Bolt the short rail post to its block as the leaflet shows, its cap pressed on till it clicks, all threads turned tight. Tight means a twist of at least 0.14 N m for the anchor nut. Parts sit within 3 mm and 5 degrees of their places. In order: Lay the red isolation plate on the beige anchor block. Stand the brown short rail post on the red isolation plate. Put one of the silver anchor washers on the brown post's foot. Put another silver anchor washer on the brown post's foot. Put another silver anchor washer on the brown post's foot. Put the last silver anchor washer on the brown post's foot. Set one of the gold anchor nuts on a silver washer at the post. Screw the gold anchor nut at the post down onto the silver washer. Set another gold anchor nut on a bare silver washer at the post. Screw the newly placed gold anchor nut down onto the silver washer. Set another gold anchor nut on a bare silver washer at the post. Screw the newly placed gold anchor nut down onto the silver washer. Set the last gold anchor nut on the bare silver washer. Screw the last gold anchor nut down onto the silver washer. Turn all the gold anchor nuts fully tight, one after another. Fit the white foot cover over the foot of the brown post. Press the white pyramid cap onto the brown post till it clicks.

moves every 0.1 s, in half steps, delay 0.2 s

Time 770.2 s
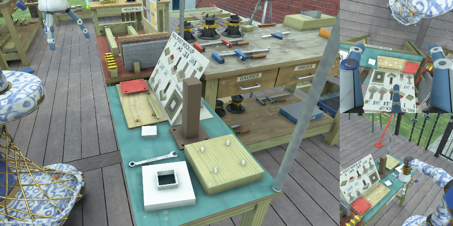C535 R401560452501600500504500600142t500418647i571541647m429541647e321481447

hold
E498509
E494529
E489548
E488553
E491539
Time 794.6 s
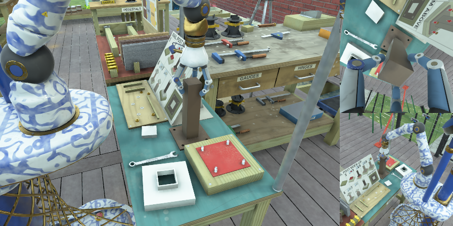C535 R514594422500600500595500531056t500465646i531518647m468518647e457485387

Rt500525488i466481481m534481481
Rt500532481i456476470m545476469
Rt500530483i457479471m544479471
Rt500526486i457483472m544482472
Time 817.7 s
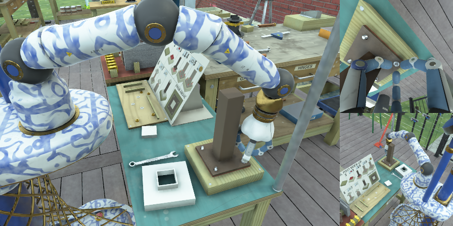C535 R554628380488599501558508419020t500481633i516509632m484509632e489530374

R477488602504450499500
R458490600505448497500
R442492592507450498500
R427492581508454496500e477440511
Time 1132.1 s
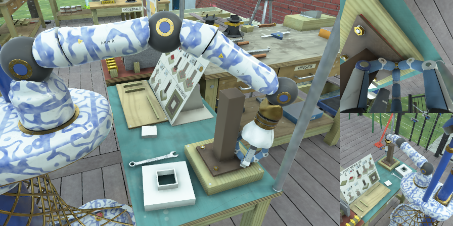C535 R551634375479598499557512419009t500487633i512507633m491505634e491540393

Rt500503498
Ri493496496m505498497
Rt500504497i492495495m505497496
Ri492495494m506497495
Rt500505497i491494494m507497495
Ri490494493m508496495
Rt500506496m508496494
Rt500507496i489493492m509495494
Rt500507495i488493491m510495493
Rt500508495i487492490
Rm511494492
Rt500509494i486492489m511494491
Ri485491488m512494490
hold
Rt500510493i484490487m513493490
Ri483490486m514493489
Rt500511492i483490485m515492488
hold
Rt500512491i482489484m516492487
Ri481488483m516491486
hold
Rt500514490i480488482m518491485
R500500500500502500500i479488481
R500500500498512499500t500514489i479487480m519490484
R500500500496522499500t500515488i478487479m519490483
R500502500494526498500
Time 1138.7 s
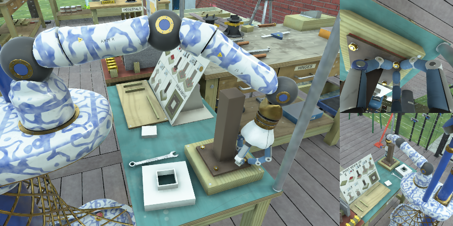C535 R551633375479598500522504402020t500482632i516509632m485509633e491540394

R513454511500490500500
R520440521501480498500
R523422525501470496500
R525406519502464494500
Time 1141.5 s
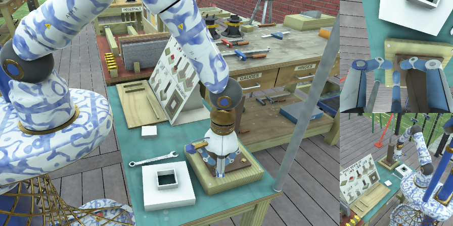C535 R528629365505600502510497600020t500482632i515509632m485509633e476503373

R499518502
R500512500500500500500
R500506500
hold
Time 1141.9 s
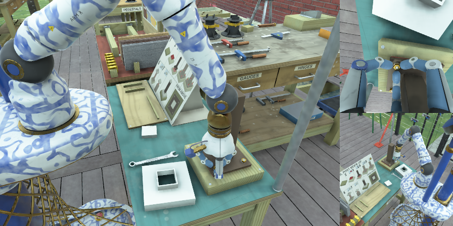C535 R528634367505600502505498600020t500482632i515509632m485509633e478505374

hold
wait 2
R501500503508498494500t500504500i496498500m505497499
R503500503516498490500
R502498501513498492500t500504500i496498500m504497500
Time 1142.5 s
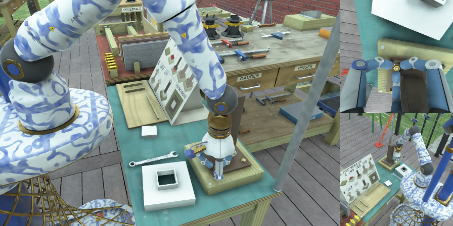C535 R528635367505600502505498600020t500482632i515509632m485509633e478506374

Rt500504500i496497500m504498500
Rt500504500i496497500m504498500
Rt500499500i501500500m504498500
Rt500506496i492495494m508495494
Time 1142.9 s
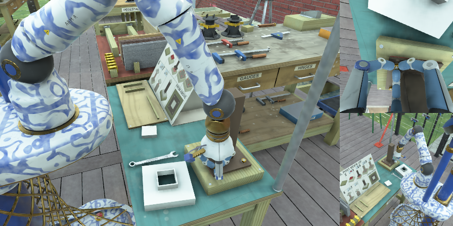C535 R529634368510599510503490599010t500487633i511507633m489506633e476505367

Rt500505496i493496494m506496494
Rt500503498i495498497m503498497
Rt500504498
Rt500504497i495497496m504497496
hold
Ri494496496m505497496
Rt500505497m506497496
Ri493496496m506496496
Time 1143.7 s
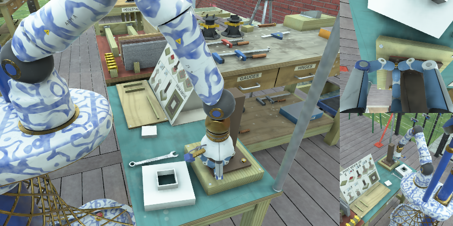C535 R529634368510599510503490599008t500488632i511506632m491505632e476505367

Rt500506496i492495495m507496495
Rt500507496i492495494m508495494
Ri491494494
Rt500508495i490494493m509495493
Ri490493492m510494492
Rt500509494i489493492
Ri488492491m511493491
hold
Rt500510493i487492490m512493490
Rt500511492i487491489m513492489
hold
Rt500512492i485491488m514491488
hold
Rt500513491i484490487m515491487
Rt500513490i484489486m516490486
Rt500514490i483489485
R500500500500502500500t500514489i482489484m517490484
R500500500502512501500t500515489m518489484
R500500500504522501500
R500500500504526501500t500513490i484489486m515490486
R500500500504526501500t500515489i481489483m517489484
R500500500500492500500t500516488i480488482m518488483
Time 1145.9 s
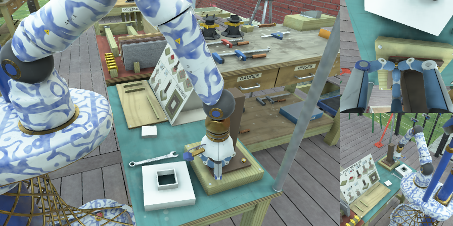C535 R529634368510599510513488598008t500487632i511506633m491506632e476505367

R500500500498482499500
Rm518488482
hold
hold
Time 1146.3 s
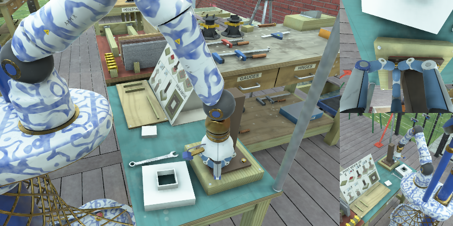C535 R529634368510599510512488599007t500488633i511506633m491505632e476505367

R500500500500510500500t500517486i479487479m520487480
R500502500502520501500
R500502500504524499500
R500502500504526499500
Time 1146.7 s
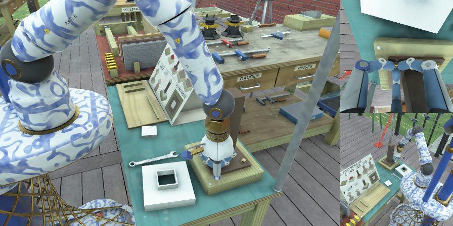C535 R529634368511599510516489598008t500487633i511506633m491505632e476505367

R500500500506526500500
R499500502506524500500
R499502502504516501500
hold
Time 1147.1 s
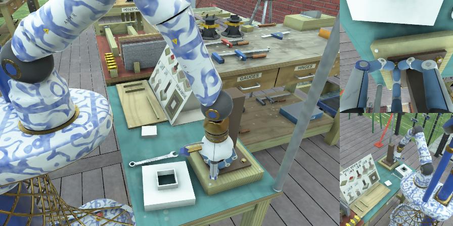C535 R529634368513598512533485593008t500487633i512506633m492506633e476505367

R499502502
hold
Rt500513490i481490484m515489485
Rt500505497i493496496m505496496
Rt500499500i500500501m499500500
Rt500498500i501501500m499501500
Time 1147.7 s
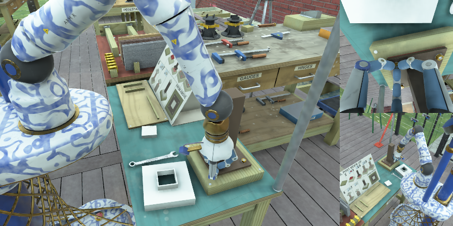C535 R529634368513598512537484592008t500487633i512506633m492506633e476505367

Rt500498500i502501500m498501500
Rt500497500i503502500m498502500
Rt500495500i504503500m494503500
Rt500497500i502502500
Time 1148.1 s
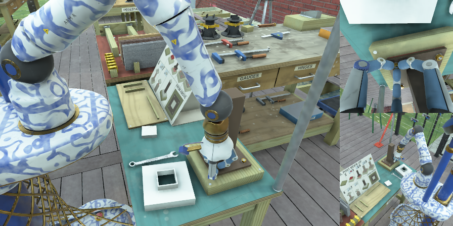C535 R529634368513598512537484592011t500485633i513506633m491507633e476505367

hold
Rm498500500
R500498500i500501499
R500490500
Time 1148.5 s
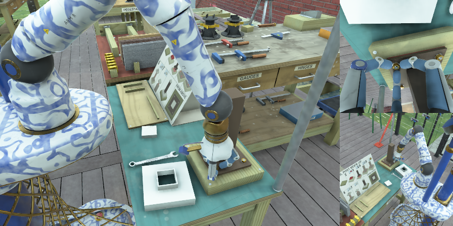C535 R529634368513598512537484591020t500482633i516508633m485510633e476505367

R498482499
R493474496500504500500
R484470492500512500500
R461476502501538504500
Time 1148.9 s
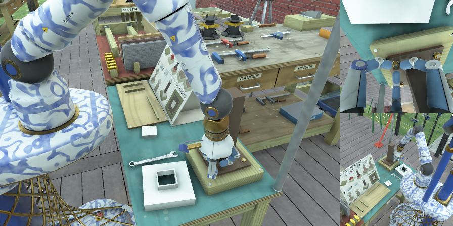C535 R528632368513598512537484591020t500482633i516509632m485509633e475504367

R444486515499566508500
R444494534499580510500
R456498549497584509500
R469498561495584509500
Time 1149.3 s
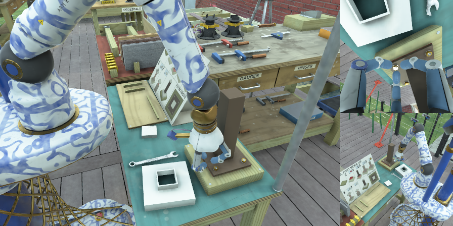C535 R520628369513599508566486574020t500482633i516509632m485509633e471497372

R476500572493582508500
R490502575494582506500
R506506570492580504500e489534635
R532512549494568504500
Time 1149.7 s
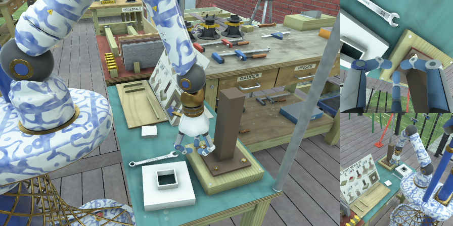C535 R514628383509600498597492523020t500482633i516509632m485509633e469495394

R547520524496550505500
R537524504499530504500
R517524499499512502500
R503518499
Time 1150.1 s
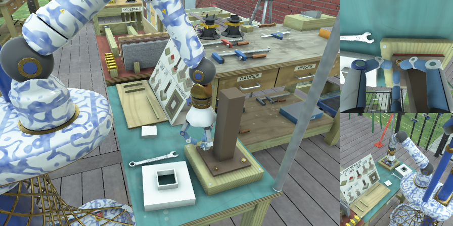C535 R520631391503600492598495479020t500482633i516509632m485509633e469504415

R503512499
R501506498
hold
hold
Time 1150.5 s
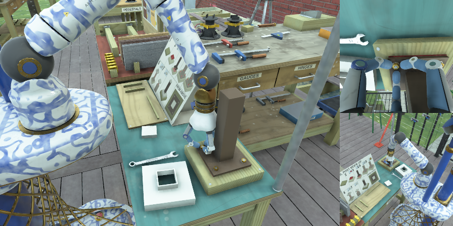C535 R521634391502600492597496476020t500482633i516509632m485509633e472509416

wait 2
R497500501501496492500t500505500i496498500m504497500
R495500503502492488500
R497498501501492490500t500505500i496498500m504497500
Rt500505500i496498500m505498500
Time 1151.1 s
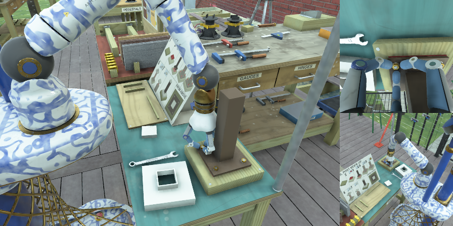C535 R521635391505600492597494477019t500483633i515509632m485509633e472508416

Rt500504500i496497500m505498500
Rt500499500i496497500m500500499
Rt500503497i496497497m506497496
Ri496498496
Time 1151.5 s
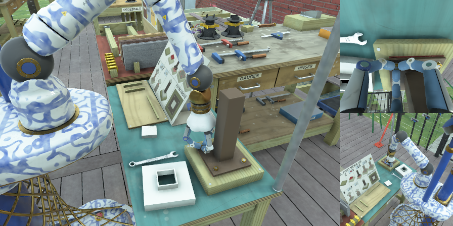C535 R521634391509599492598489481009t500488633i511506633m489506634e471505414

Rm505497497
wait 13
Rm504496497
hold
hold
hold
hold
hold
R500502500503506499500
R500502500503512499500
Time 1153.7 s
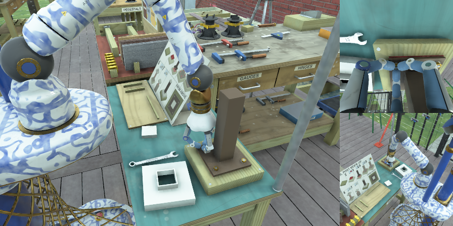C535 R521634391509599492598489481008t500488633i510506632m490506633e471505414

R499502502501514498500
R499500502501514498500t500504498i496498497m504495497
R500500500501516498500t500505497i495497496m505494496
R500500500501516498500
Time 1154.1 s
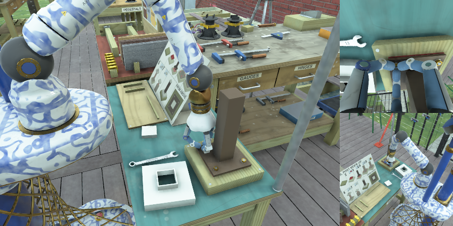C535 R521634391510599493596488473008t500488632i510506632m490506633e471505414

R500502500501514498500t500506496i493497495m506493494
R500500500501514498500i492496495m507492494
R500500500501510498500
R500500500501508498500t500507495i490496493m508491493
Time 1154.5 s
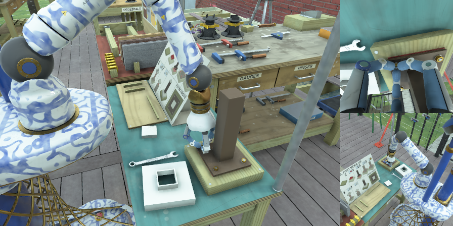C535 R521634391510599492592487462008t500488633i511505632m490506633e471506415

R500502500501506498500t500508495m509491492
R500502500500506500500i489495492
R500500500500506500500t500509494i488495491m510490491
Ri487495490m511489490
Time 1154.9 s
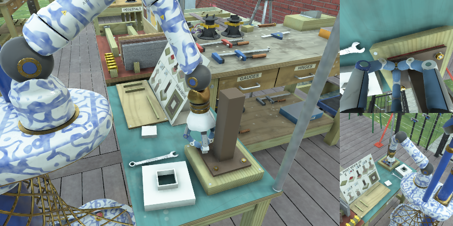C535 R521634391511599492590487458009t500488633i511505632m490506633e471506416

R500502500501504498500
R500500500500500500500t500511493i486494489m512488489
hold
Rt500512492i484493488m513487487
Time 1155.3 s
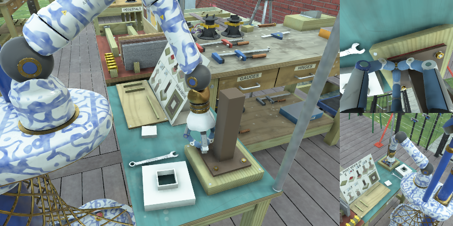C535 R521634391511599492589486456008t500488633i511505632m490506633e471506416

hold
Rt500512491i483493486m515487486
R500500500500506500500
R500500500501514498500t500513490i482492485m516486484
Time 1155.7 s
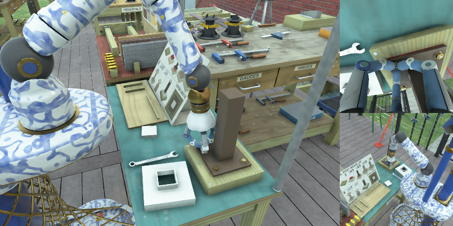C535 R521634391511599492589486457008t500488633i511506633m490506633e471506416

R500502500501522496500
R500502500503526497500t500514489i481492483m517485483
R500502500503526497500t500515489i480492482m517484482
R501502498503526499500i479492481m517484481
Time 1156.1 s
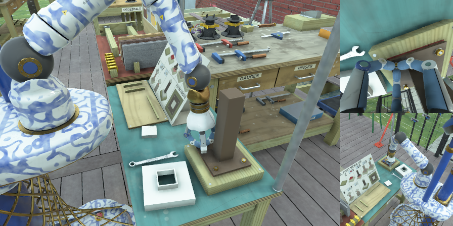C535 R521634391512599491584485448009t500488633i511505633m490507633e470506417

R501502498504526499500t500516488i478492481m518483481
R503502499504526499500i477492480m518483480
R503502499504526499500t500517487i476492479m519482479
R502502501503526499500
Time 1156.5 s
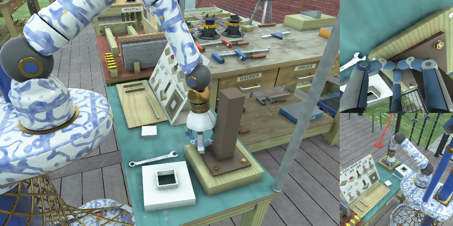C535 R521634391511599492574487434009t500488633i512504633m490507633e470507418

R500502500503522499500t500518486i475492478m519481478
hold
hold
R500500500500500500500i474494478m519480478
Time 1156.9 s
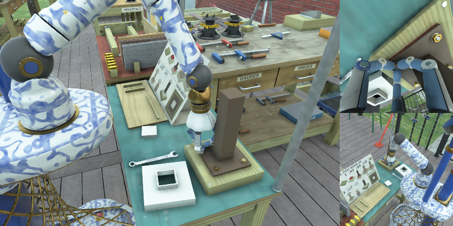C535 R521634391510599493562488423009t500488633i513504633m490508633e470508420

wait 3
Rt500516487i476492479m520483478
Rt500508495i488497492m509491492
R500502500500502500500t500499500i499500500m500500501
Ri501501500m499500500
R500502500500502500500t500498500i502501500m498501500
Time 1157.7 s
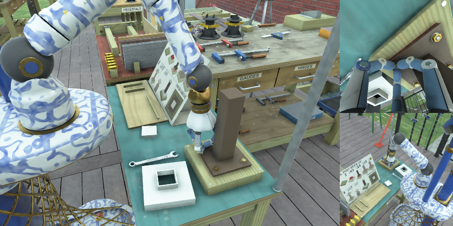C535 R521634391510599493562488423009t500488633i513504633m490508633e470508420

Rt500497500i503502500m497502500
Rt500495500i504502500m496502500
Ri502503500m496501500
Ri501503500
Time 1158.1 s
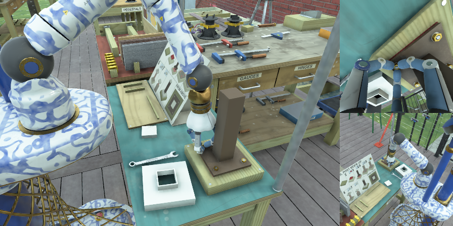C535 R521634391510599492561488422013t500486633i514505633m489509633e470508420

hold
Ri500502500
R500500500508500496500
R500500500520498492500i499501500
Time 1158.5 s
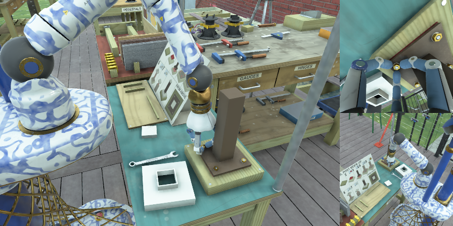C535 R521634391510599492561488422020t500482633i516508633m485510633e470508420

R501498498516472490500
R501498498500438494500
R499498502491418495500
R499498502487412494500
